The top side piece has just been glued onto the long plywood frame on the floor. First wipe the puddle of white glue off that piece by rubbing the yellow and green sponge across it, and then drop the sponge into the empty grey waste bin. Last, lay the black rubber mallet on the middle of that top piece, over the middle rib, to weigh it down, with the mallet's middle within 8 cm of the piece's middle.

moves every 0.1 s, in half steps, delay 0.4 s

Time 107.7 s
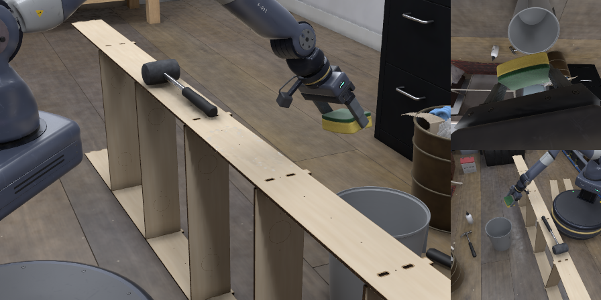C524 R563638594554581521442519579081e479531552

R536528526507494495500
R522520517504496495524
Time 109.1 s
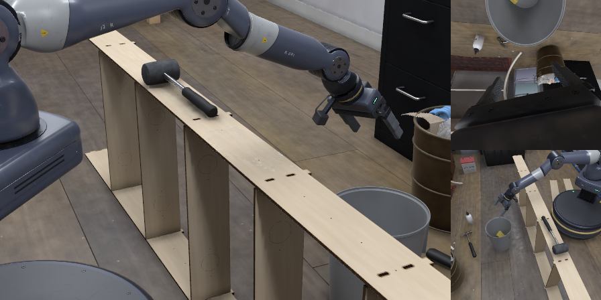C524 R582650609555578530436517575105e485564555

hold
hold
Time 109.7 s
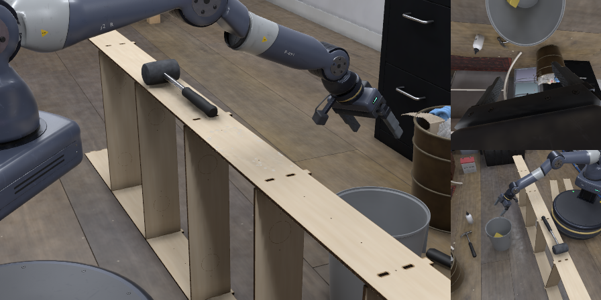C524 R582650609555578530436517575105e485563555

R449462519514518520500
R439458524514520523500
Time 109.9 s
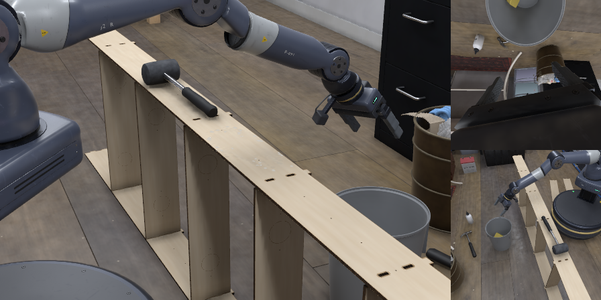C524 R582650609555578530436517575105e485563555

R435460525513522525497
R435460525514522523500
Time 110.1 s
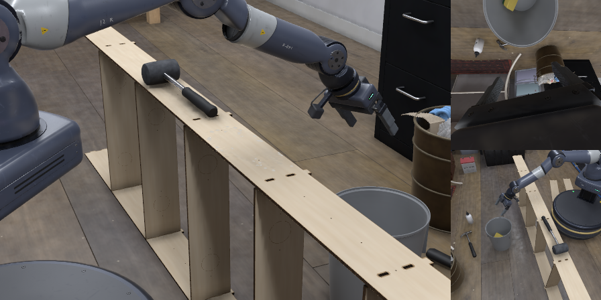C524 R580648610553579530437514577105e484560556

R430462529516522524491
R430466529514522523500
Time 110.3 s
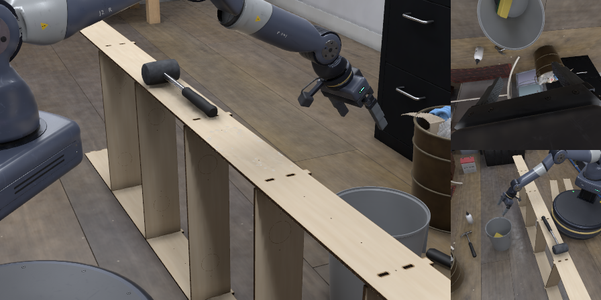C524 R575644612550581531442505581105e483553557

R428468530514524523491
R428470527514524523500
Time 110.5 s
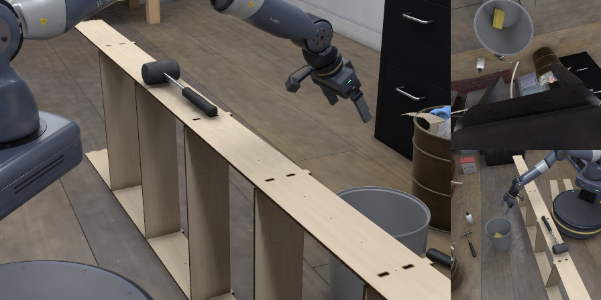C524 R568640615545584531449495586102e481546559

R427472529514522523490
R425474530514524523500
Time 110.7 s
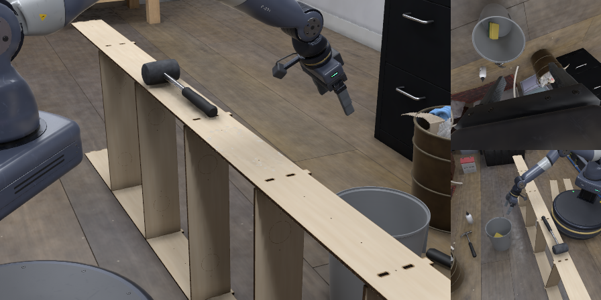C524 R558635619539586534460483590093e478539560

R425478530513524522490
R425482530511524523500
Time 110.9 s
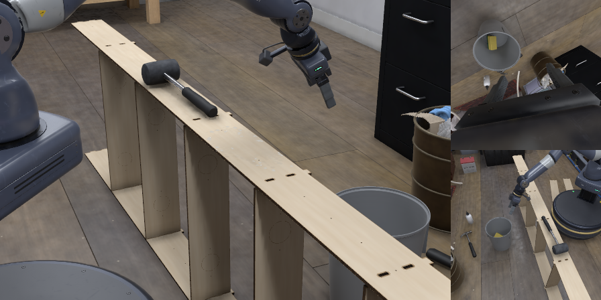C524 R550632623535587535470475592085e475534561

R423486533513524525491
R425488530511524523500
